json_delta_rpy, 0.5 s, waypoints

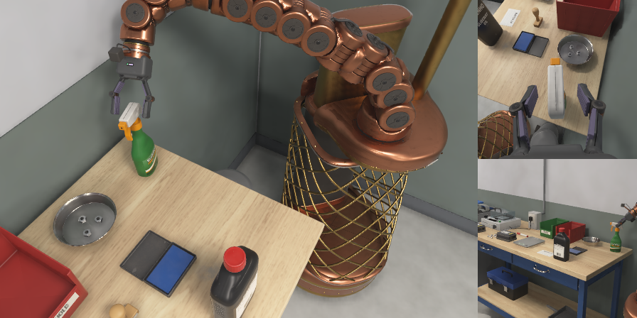R 22 -728 1111, 64 -30 -71, -42 -91 0, 66. Camera 718 -638 1706, -62 16 -77, 26 97 0

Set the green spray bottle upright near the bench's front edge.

{"arm": {"position": {"x": -0.1, "y": -0.3, "z": 0.4}, "grip": 0.07}}
